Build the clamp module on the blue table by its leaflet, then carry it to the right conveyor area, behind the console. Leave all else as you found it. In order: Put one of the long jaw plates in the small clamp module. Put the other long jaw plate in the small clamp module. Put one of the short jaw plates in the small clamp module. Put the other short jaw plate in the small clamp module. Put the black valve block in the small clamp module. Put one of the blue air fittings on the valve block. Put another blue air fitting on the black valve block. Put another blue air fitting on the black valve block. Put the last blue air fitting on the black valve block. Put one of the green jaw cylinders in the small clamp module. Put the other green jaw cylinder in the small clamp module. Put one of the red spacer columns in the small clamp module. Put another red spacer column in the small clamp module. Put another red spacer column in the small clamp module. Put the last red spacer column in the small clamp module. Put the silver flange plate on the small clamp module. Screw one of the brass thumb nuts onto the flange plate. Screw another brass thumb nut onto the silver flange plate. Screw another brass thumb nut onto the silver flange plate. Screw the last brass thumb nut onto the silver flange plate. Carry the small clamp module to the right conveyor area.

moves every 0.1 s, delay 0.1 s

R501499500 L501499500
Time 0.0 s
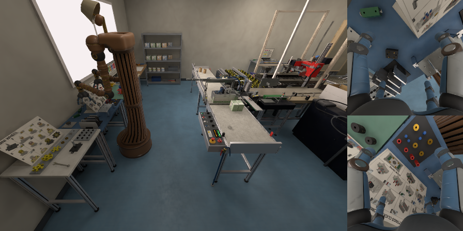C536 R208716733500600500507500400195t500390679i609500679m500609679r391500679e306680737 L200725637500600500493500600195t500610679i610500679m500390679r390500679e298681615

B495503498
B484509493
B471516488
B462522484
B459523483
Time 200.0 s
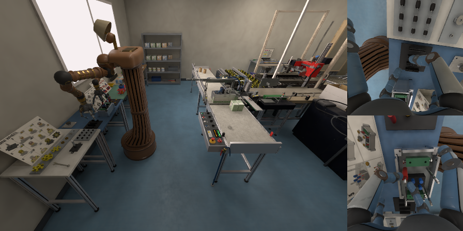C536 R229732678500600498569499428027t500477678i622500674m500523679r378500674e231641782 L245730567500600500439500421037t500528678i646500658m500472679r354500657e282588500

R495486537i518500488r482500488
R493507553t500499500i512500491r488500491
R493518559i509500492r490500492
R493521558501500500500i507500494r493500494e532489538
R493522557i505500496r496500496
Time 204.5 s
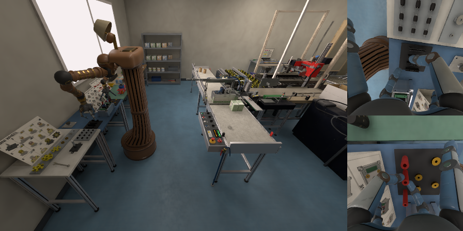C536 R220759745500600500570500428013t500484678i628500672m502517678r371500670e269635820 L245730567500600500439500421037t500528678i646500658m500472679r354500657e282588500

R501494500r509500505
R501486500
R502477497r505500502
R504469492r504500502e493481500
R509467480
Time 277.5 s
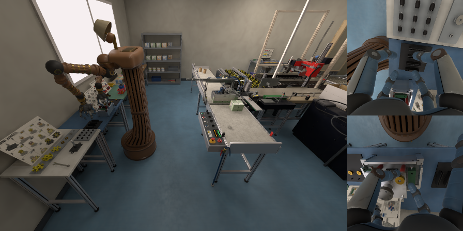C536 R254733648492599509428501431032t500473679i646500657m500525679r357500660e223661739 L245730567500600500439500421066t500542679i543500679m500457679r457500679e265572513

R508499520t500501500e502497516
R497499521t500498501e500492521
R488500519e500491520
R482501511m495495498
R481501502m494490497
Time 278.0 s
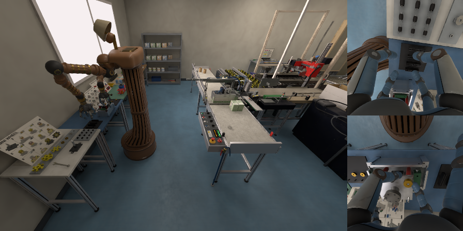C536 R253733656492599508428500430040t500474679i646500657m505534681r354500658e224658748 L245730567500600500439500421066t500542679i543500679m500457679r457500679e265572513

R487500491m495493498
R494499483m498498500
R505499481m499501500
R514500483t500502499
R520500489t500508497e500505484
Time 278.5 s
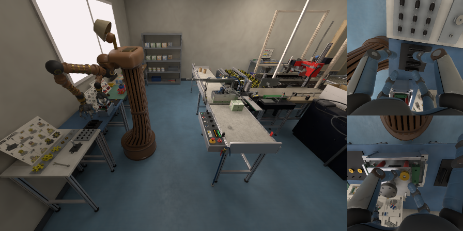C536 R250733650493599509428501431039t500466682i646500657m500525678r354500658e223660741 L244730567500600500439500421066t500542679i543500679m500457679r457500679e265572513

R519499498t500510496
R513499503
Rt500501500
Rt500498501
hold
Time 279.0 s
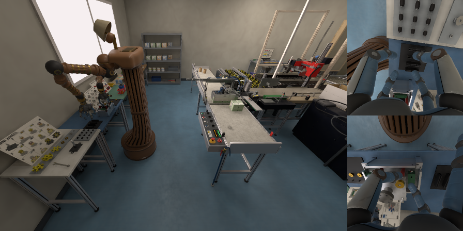C536 R256733648492599508428500431030t500476678i646500657m500526678r354500658e223661739 L244730567500600500439500421066t500542679i543500679m500457679r457500679e265572513

hold
hold
hold
hold
R503500510
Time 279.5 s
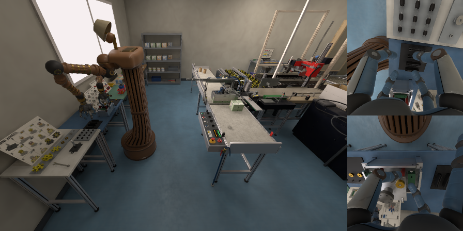C536 R256733648492599508428500431032t500474679i646500657m500526678r354500658e223661739 L245730567500600500439500421066t500542679i543500679m500457679r457500679e265572513

R504500519
R497499521
R488499519
R482501512m495494499
R481501502m494489497e497492503
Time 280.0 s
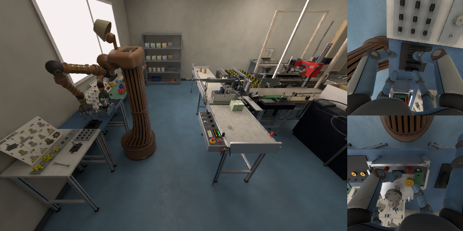C536 R252733656492599508428500431037t500474679i646500657m502531680r354500658e224659749 L245730567500600500439500421066t500542679i543500679m500457679r457500679e265572513

R487500490m496492498e495495490
R495499482m498498499e495499481
R505499481m500501500
R514499483
R519500490t500508497
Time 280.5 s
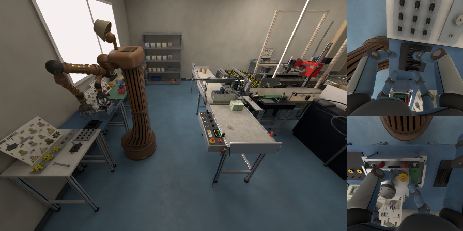C536 R251733649493599509428501430039t500467682i646500657m500525678r354500658e222659740 L244730567500600500439500421066t500542679i543500679m500457679r457500679e265572513

R520500500t500510496
R515500512
R508499520t500501500
R497499521t500499501
R488500518t500498501e499490520
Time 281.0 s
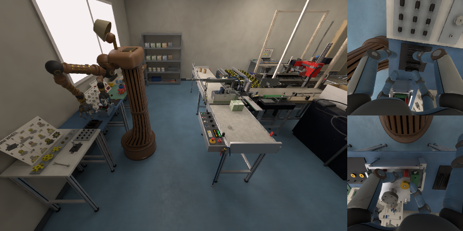C536 R256733653492599507428500430035t500475679i646500657m507530680r354500658e224660745 L244730567500600500439500421066t500542679i543500679m500457679r457500679e265572513

R482501511m495495498e497489513
R481501503m494490497
R487500491m495493498
R495499482m497498500
R505499481m499501501
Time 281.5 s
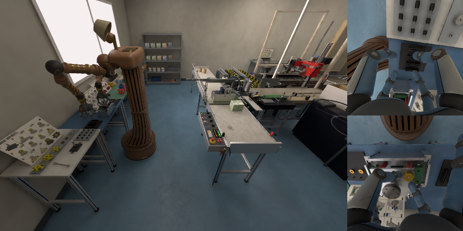C536 R248733652493599509428501431033t500472680i646500657m499524678r354500658e223658745 L244730567500600500439500421066t500542679i543500679m500457679r457500679e265572513

R514499483
R519500490t500508497
R520500500t500510496
R515499512t500506497e502500507
R508499520t500501500e501496516
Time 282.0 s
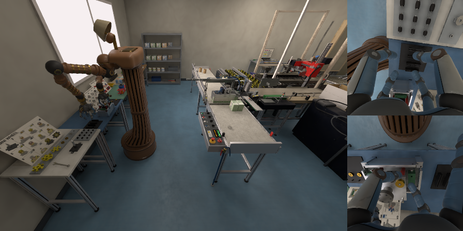C536 R256733650492599508428500431029t500476678i646500657m500525679r354500658e223661740 L245730566500600500439500421066t500542679i543500679m500457679r457500679e265572513

R497500521t500498501e501494521
R488500518m498498499
R482501512m495495498
R481501503m494490496
R487500490m495492497
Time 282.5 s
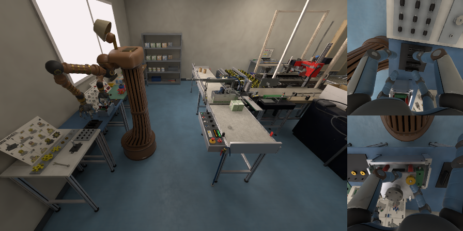C536 R250734656492599508428500431032t500474679i646500657m502526679r354500658e223657749 L244730567500600500439500421066t500542679i543500679m500457679r457500679e265572513

R495500482m497498500
R505499481m499501501
R514499483e498503479
R520500490t500508497
R520500500t500510496
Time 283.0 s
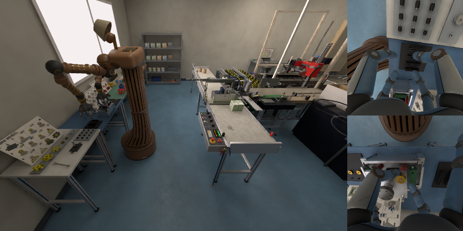C536 R253734648493599509428501431034t500471680i646500657m500525679r354500658e222659739 L245730567500600500439500421066t500542679i543500679m500457679r457500679e265572513

R515500512
R507499520t500501500
R497499521t500498501
R488500519
R482501512m495495498e498490513
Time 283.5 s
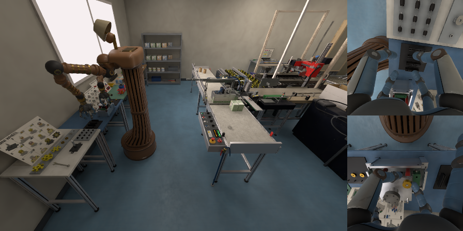C536 R254733655492599507428499430039t500475679i646500657m508534682r354500658e224659747 L245730567500600500439500421066t500542679i543500679m500457679r457500679e265572513

R481501502m491490496e496491503
R487501490m494492497
R495500483m498498500
R505499481m500501501
R514499483
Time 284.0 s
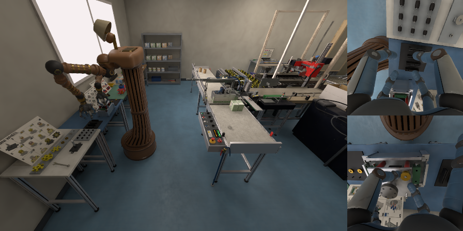C536 R249733651493599509428501431037t500468681i646500657m499525679r354500658e222658743 L244730567500600500439500421066t500542679i543500679m500457679r457500679e265572513

R520500489t500508497m501501500
R520500500t500510496
R515500512e502501507
R507500520t500501500e501496516
R497500522t500498501
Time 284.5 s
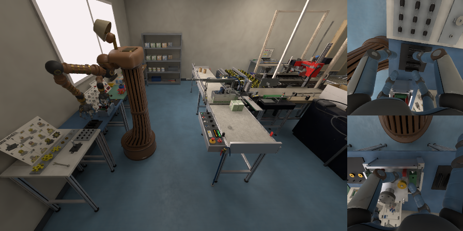C536 R257734652492599508428500431031t500476678i646500657m502527679r354500658e223660742 L244730567500600500439500421066t500542679i543500679m500457679r457500679e265572513

R488499519
R483500511m495495498
R482501504m494490497
R488501500m493491497
Rm497498500
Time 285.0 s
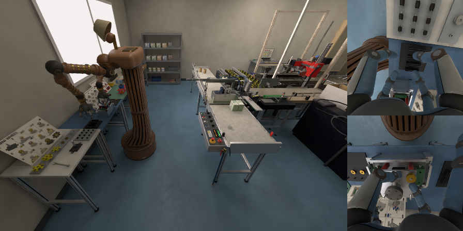C536 R249734656493599508428500431031t500474679i646500657m501525678r354500658e223657749 L244730567500600500439500421066t500542679i543500679m500457679r457500679e265572513

hold
Rm501502501
hold
hold
R498499492
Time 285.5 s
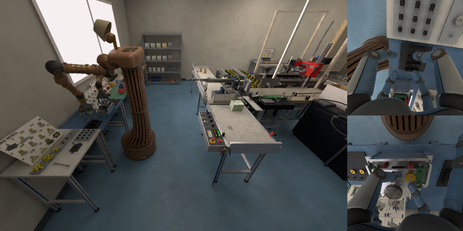C536 R249734656492599508428500431031t500474679i646500657m500525679r354500658e223657749 L245730567500600500439500421066t500542679i543500679m500457679r457500679e265572513

R497499483
R505499481e496501477
R515499483
R519500489t500508497
R519500500t500510496
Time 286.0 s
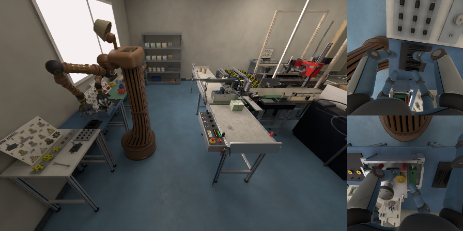C536 R253734648493599509428501431035t500471680i646500657m500525679r354500658e222659739 L244730567500600500439500421066t500542679i543500679m500457679r457500679e265572513

R515500512t500507497
R508500520t500501500
R497500522t500498501
R488500519
R483501511m495494498e498490513
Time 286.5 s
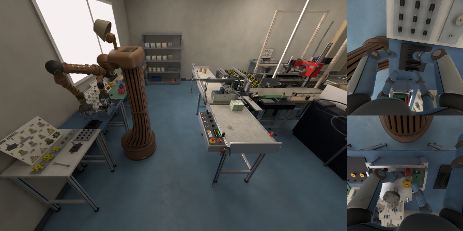C536 R254733655492599507428499430039t500475679i646500657m506534682r354500658e224658747 L245730567500600500439500421066t500542679i543500679m500457679r457500679e265572513

R482501502m494490496e496491503
R486500491m494491496
R494499483m496497499
R505499481m499501501
R514499483
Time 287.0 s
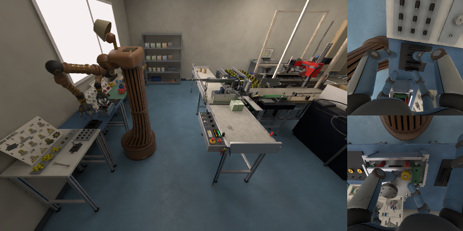C536 R249734651493599509428501431037t500468681i646500657m499524678r354500658e222657743 L244730567500600500439500421066t500542679i543500679m500457679r457500679e265572513

R519500489t500508497
R520500499t500510496m501501500
R515500511t500507497e502501507
R508500520t500501500e501496517
R497500522t500498501
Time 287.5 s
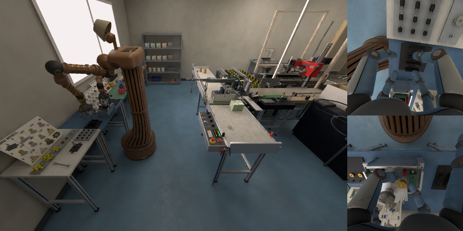C536 R257734652492599508428500431031t500477678i646500657m501527679r354500658e223659742 L244730566500600500439500421066t500542679i543500679m500457679r457500679e265572513

R488499519
R483500511m495494499
R482501502m494490497
R486500490m495493497
R494500482m498498499
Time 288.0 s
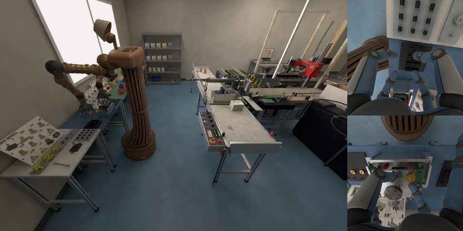C536 R248734654493599508428500431031t500474679i646500657m500525678r354500658e223657747 L244730567500600500439500421066t500542679i543500679m500457679r457500679e265572513

R505499481m500501500
R515499483e498503479
R520500489t500508497
R519500500t500510496
R515500512t500507497
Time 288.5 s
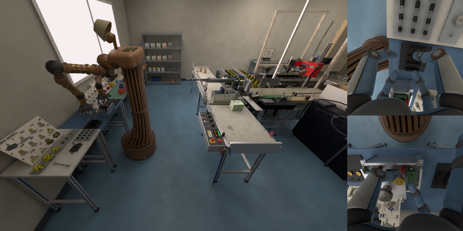C536 R255734648492599509428500431031t500474679i646500657m500525678r354500658e222659738 L245730567500600500439500421066t500542679i543500679m500457679r457500679e265572513

R508500520t500501500
R497499522t500498501
R488499519
R483501511m495494499e498491513
R482501501m494490497e496492503
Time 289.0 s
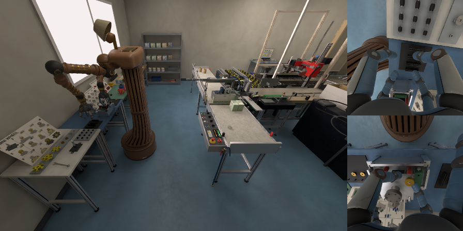C536 R252734656492599508428500431036t500474679i646500657m503530680r354500658e223657748 L245730567500600500439500421066t500542679i543500679m500457679r457500679e265572513

R486499490m494492497e496496491
R494499483m497498499e496500482
R505500481m499501500
R515500483
R520500489t500508497m501502501
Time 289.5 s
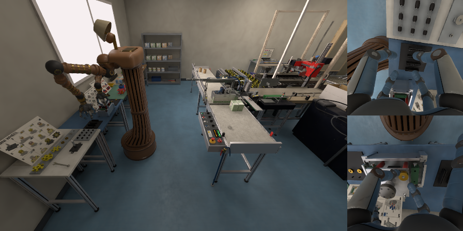C536 R251734649493599509428501430039t500467681i646500657m499525678r354500658e222658740 L244730567500600500439500421066t500542679i543500679m500457679r457500679e265572513

R519500500t500510496
R515500512t500506498
R508500520t500501500
R497499521t500498501e500492521
R488499519m499498499
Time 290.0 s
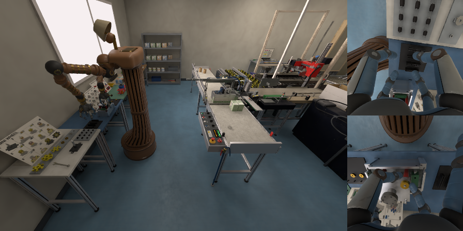C536 R256733653492599507428500430036t500476678i646500657m506531681r354500658e223658744 L245730567500600500439500421066t500542679i543500679m500457679r457500679e265572513

R483501511m495494498
R482501503m494489496
R488499500m496493498
R497499500m498499500
Rm500501501
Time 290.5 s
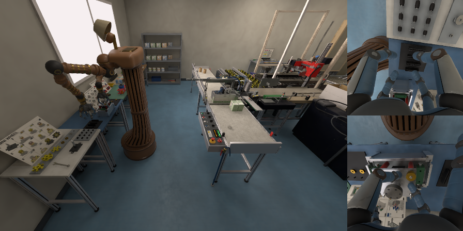C536 R248734656493599508428500431030t500474679i646500657m499524678r354500658e223656749 L244730567500600500439500421066t500542679i543500679m500457679r457500679e265572513

hold
hold
hold
R499500492
R499499482
R505499481
